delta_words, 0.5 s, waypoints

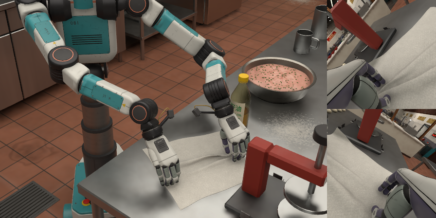R 27 898 994, 8 99 6, 50 1 -87, 36, tips 15 24 121, 21 74 123, 4 76 122, -12 74 120, -28 76 107. L 233 899 1097, 9 99 6, -50 -1 86, 28, tips 15 -28 121, 21 -70 123, 4 -72 123, -12 -73 120, -28 -75 108. Camera 914, 0 55 84, 100 -1 0

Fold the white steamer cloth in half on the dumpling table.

R down 1 near 1 tipaway 0 close 28t501518495i500489498m500493500r500493500l501494500 L right 1 down 1 near 1 tipaway 0 close 5t500496500i500505499m500502500r500507500l501507500
